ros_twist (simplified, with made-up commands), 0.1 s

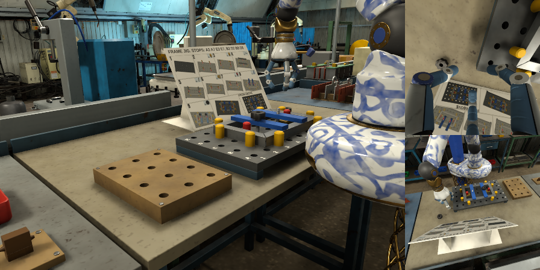R 159 -513 127, 0 1 -100, 88 48 0, 62, tips 0 -39 147, 34 19 147, -33 20 147. Base. Camera 432 638 298, 2 -96 -29, -100 -1 -2

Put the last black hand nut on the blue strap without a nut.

twist: {linear: {x: -0.057, y: -0.119, z: -0.005}, angular: {x: -0.01, y: -0.02, z: 0.66}}
gripper: {position: 0.061}
thumb: {thumb_x: 0.000, thumb_y: 0.000, thumb_z: 0.000}
index: {index_x: 0.000, index_y: 0.000, index_z: 0.000}
middle: {middle_x: 0.000, middle_y: 0.000, middle_z: 0.000}
cmd_vel: {linear: {x: 0.000, y: 0.000}, angular: {z: 0.00}}
